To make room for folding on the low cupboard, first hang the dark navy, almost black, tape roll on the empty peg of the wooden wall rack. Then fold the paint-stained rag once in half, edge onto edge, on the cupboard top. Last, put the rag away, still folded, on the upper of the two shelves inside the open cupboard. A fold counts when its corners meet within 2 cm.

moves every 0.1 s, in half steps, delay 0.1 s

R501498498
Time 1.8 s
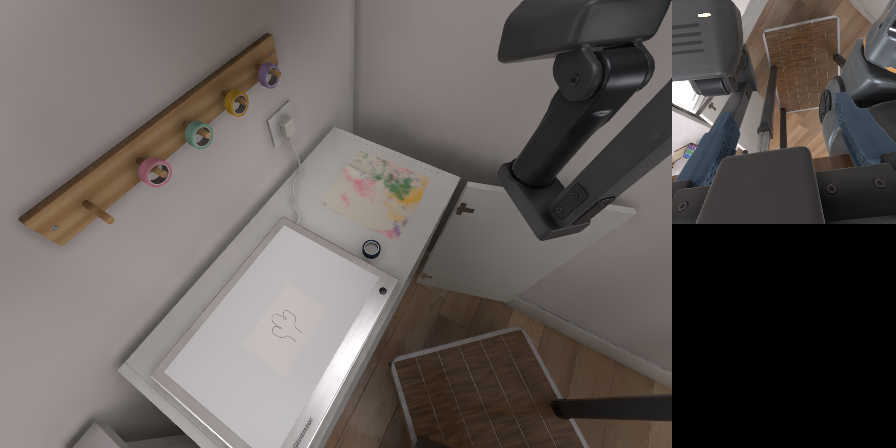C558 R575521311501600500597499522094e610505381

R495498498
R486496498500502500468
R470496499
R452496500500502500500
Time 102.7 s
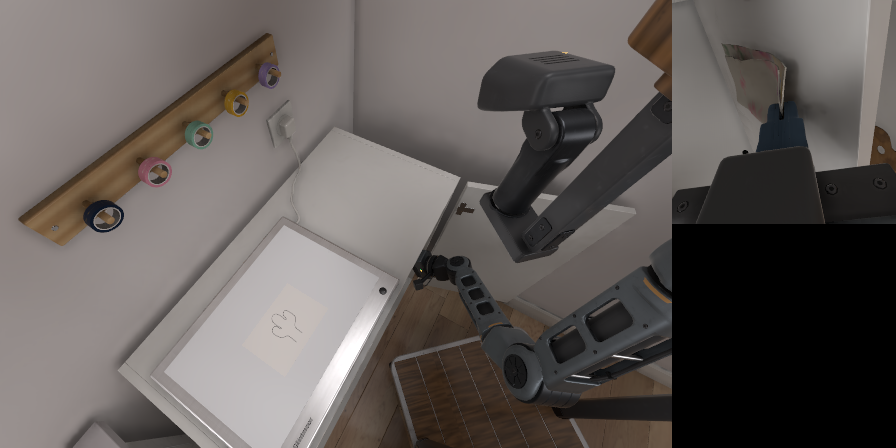C558 R538747366429555545546584471003e585663265

R501496498
hold
R500498500500500500512
hold
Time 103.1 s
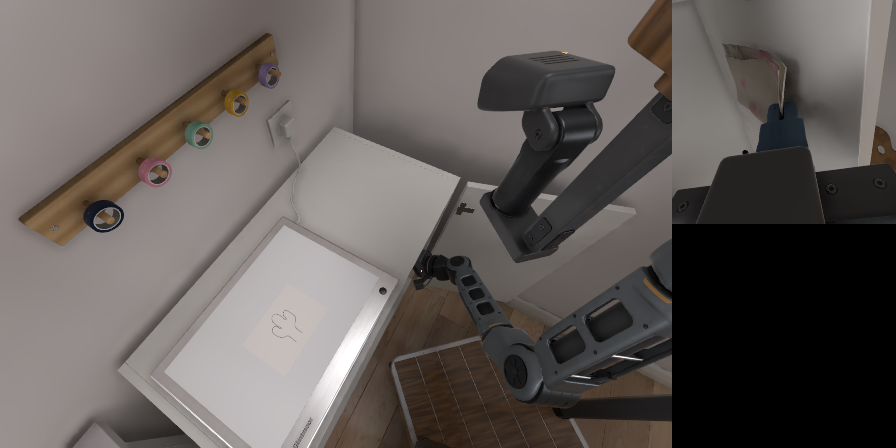C558 R538747366429555545546584471003e585663265

hold
R501496498
hold
hold
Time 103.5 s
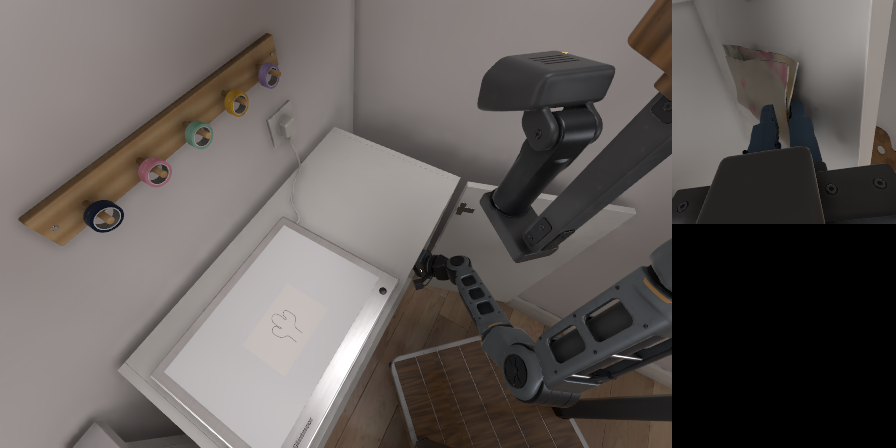C558 R538747366429555545546584471015e585663266

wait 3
R501496498
R506492496
R516486490
R523478482498500499500
R530474478
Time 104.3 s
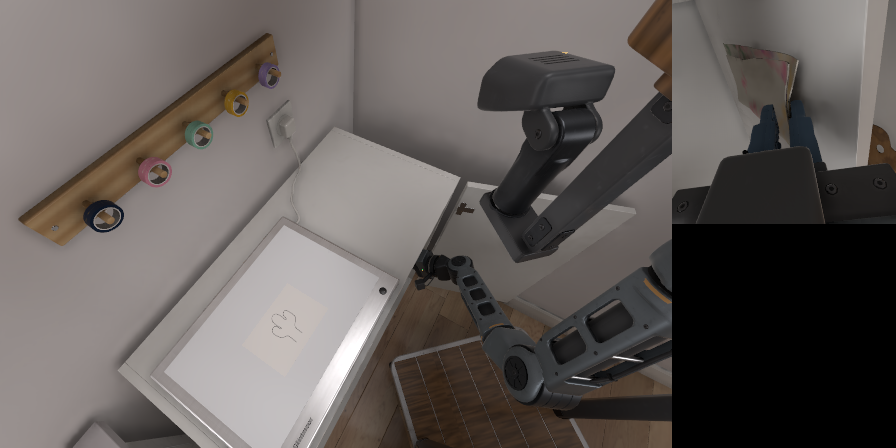C558 R540746365429555545546584471015e585663264

R531472479
R527476484
R519482487498498499500
R510490492
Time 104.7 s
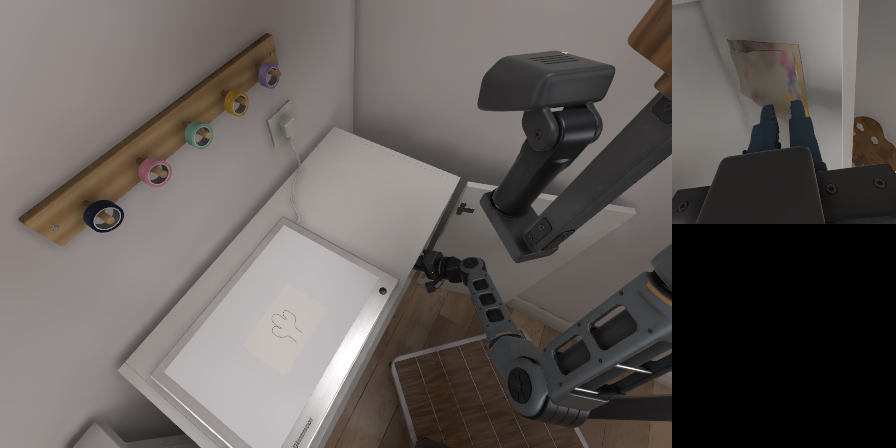C558 R546741361430556545547583470015e584661258

R503494497500500500500
hold
hold
R491496500e490498502
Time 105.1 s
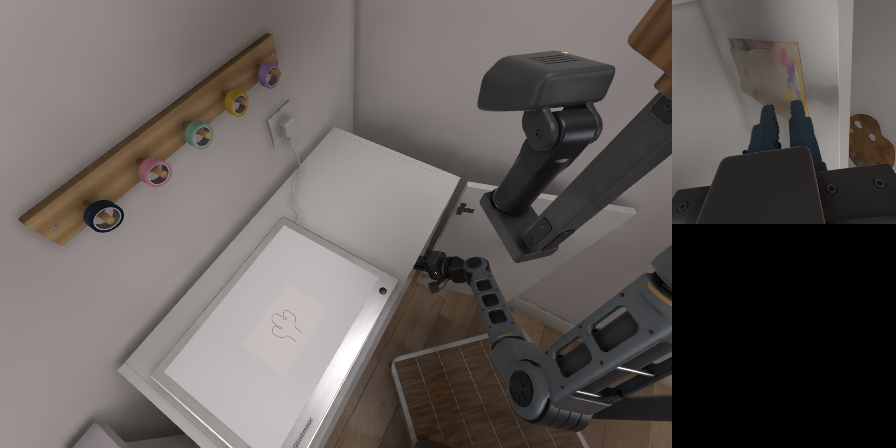C558 R547740360430556544547583470015e584660257

R476494504499500497485
R456490511
R438488516498500495500
R423490520496500494500
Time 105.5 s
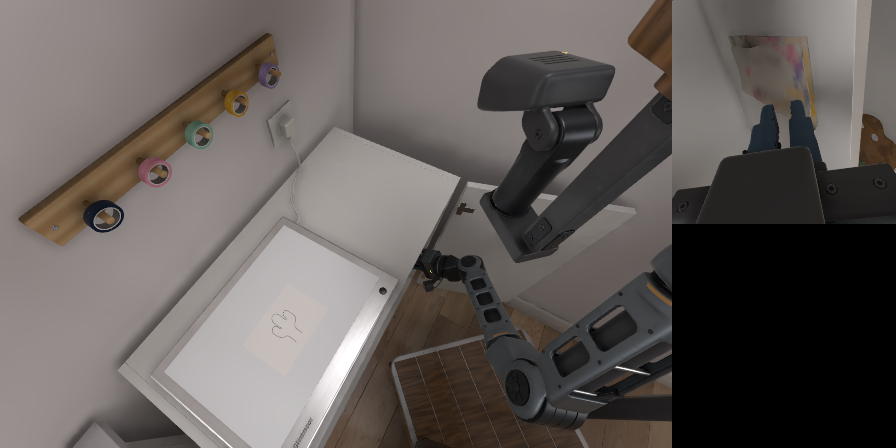C558 R542739362430557544548582469015e582660258

R412494524497502492500
R406500528498502495500e469502534
R405504529498500495500e467502544
R412508530e471504550
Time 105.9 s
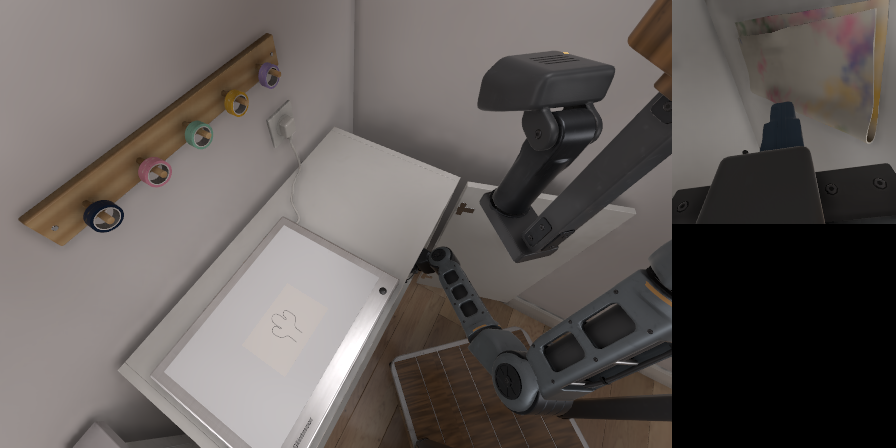C558 R524739367433561542552579467000e577660263

R420510527499500497500
R437512522499500497500
R457514518
R475516511
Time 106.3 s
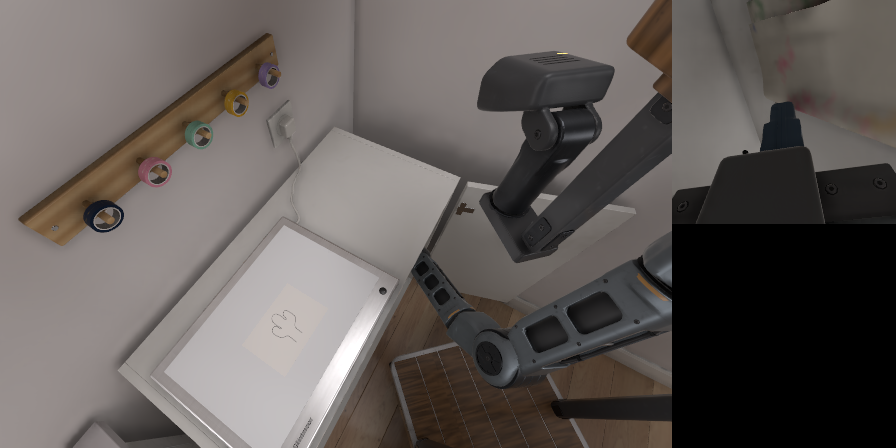C558 R507742373435564541554577466000e571661274

R489516506
R497512501500500500500
R500508500
R500504500
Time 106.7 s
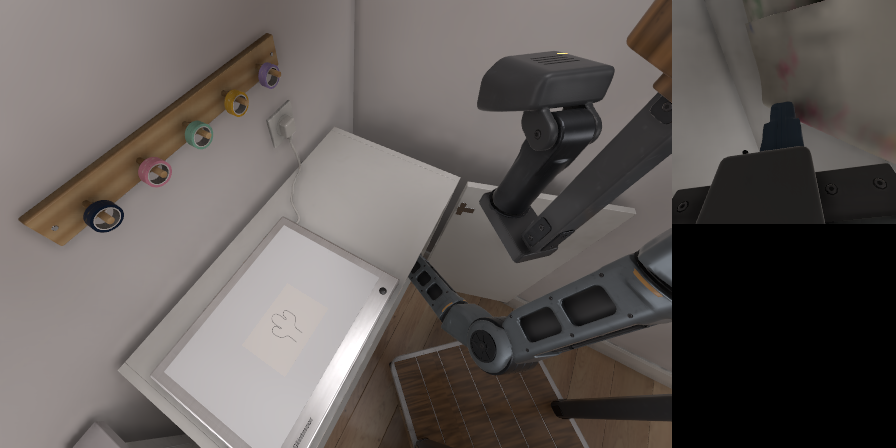C558 R503746375435564541554577466000e571662279

R500502500
R501500498
hold
hold
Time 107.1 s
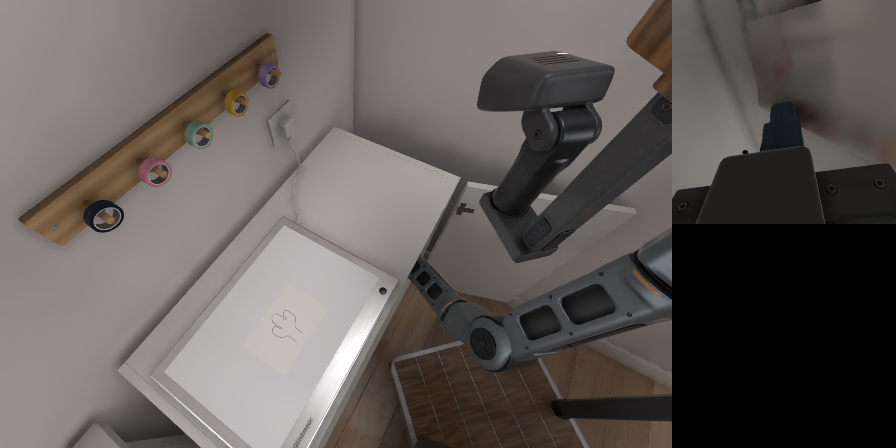C558 R503747375435564541554577466000e571662280

hold
R502496501
R503496503
R506496507
R507498508
R507496508
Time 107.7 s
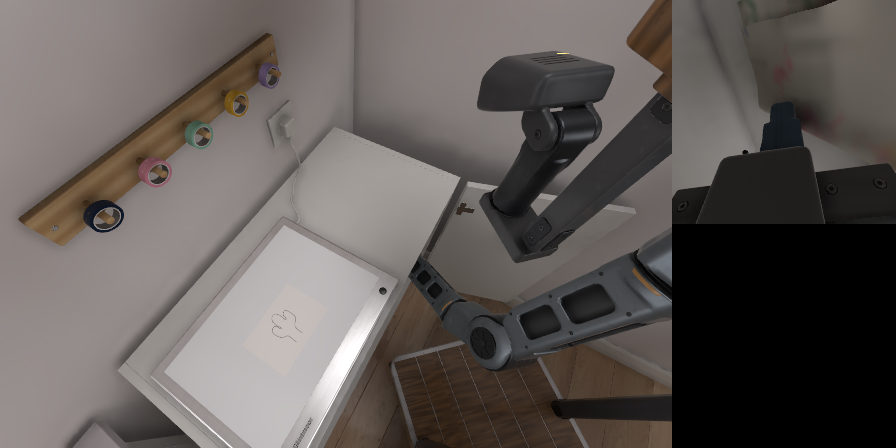C558 R503747375435564541554577466000e571662280

R507496508
R506496507
R505496504
hold
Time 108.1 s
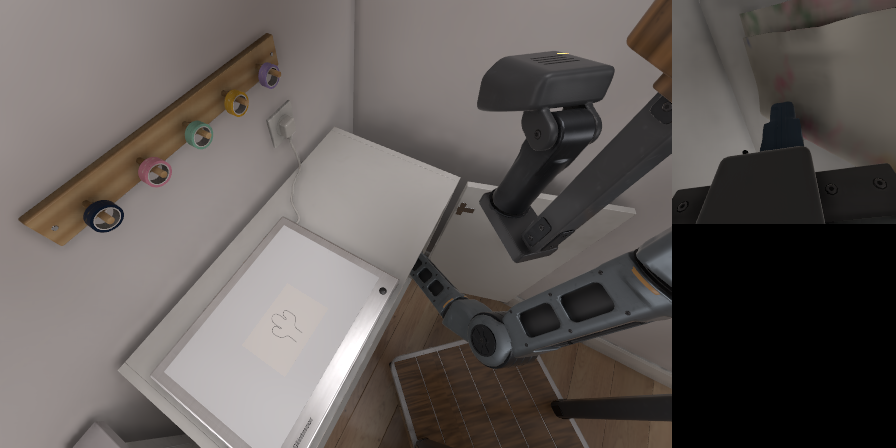C558 R505747377435564541554577466000e572663281

R502496501
hold
hold
R502490496
R503484493499500502500
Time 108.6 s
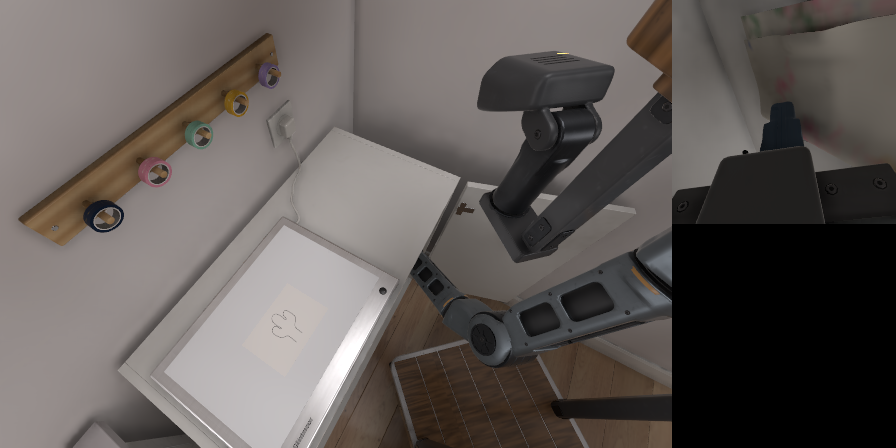C558 R505747378435564541554577466000e572663282

R503480479
R506480468
R504486452
R505496445
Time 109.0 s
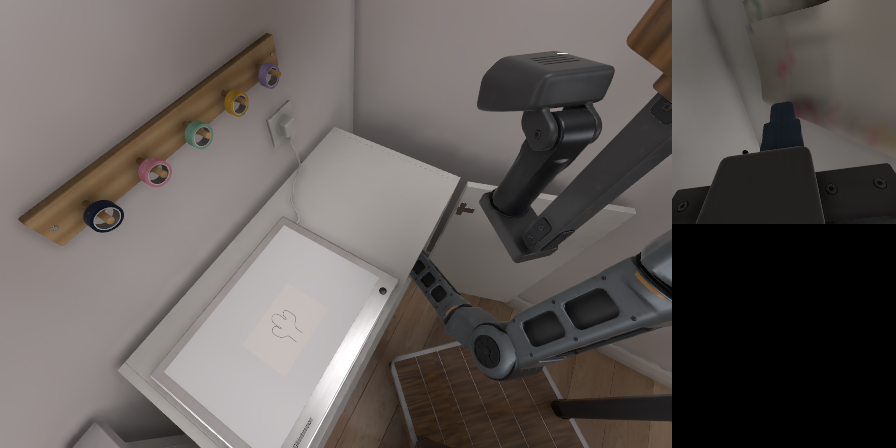C558 R506744372435564541554577466000e572662276

R503502449
R502506461
R501512478
R500516489
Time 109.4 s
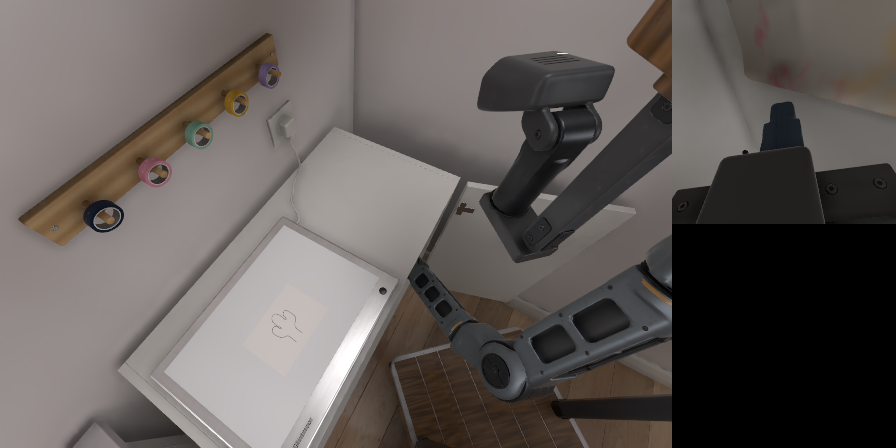C558 R506745363435564541554577466000e573660268

R502514496
R500508500
R502504501
R503502499
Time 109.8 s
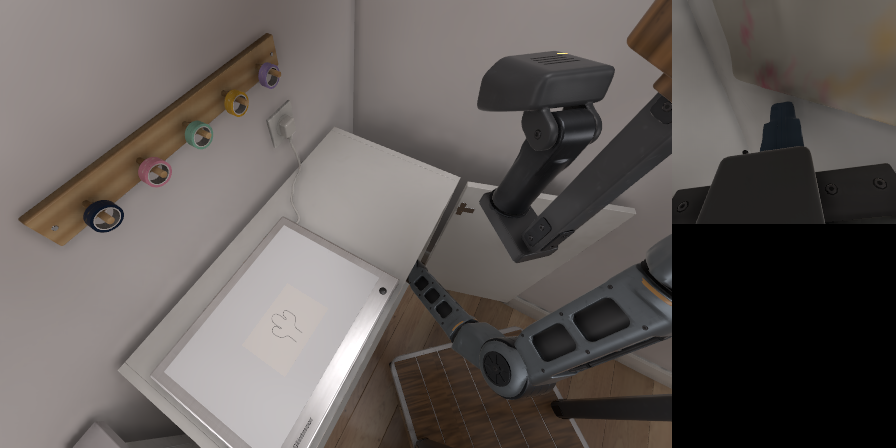C558 R506748362435564541554577466000e574661269

R501500498
hold
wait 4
R500498500
R500500500
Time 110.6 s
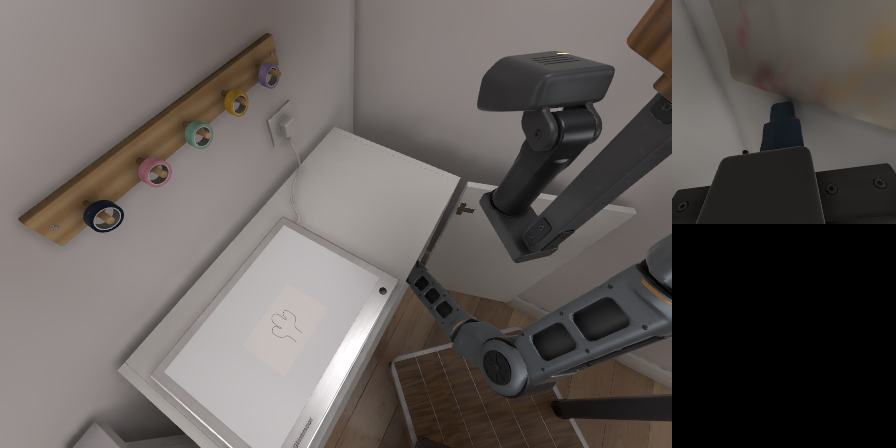C558 R506749362435564541554577466000e575661269

R501500498
R501500498
R501496498
hold
hold
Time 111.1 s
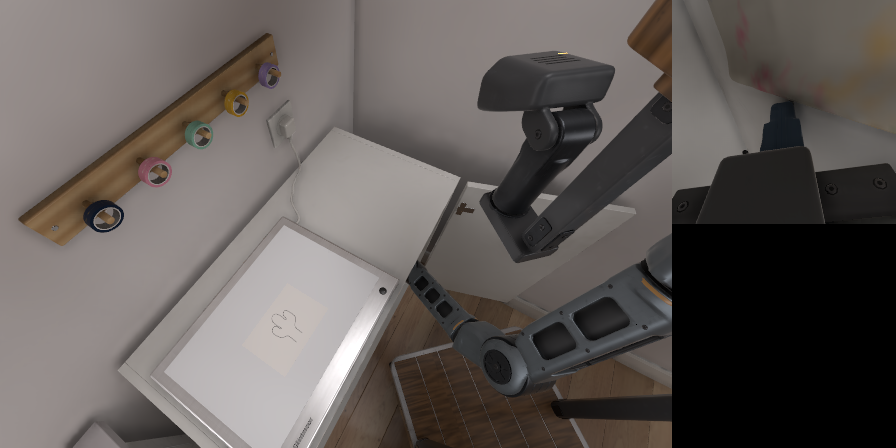C558 R506749362435564541554577466000e575661270

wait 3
R503496503
R506496507
R511498514
R513496519
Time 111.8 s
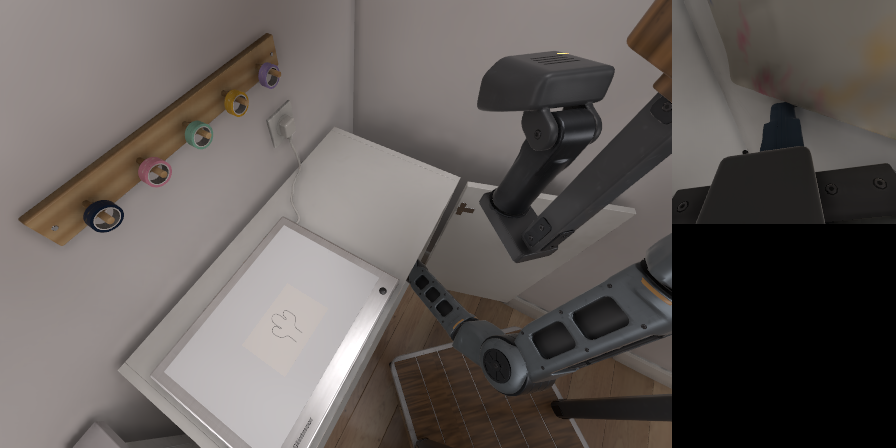C558 R507749364435564541554577466000e575662270

R516496523
R516498523
R516496523
R515496524
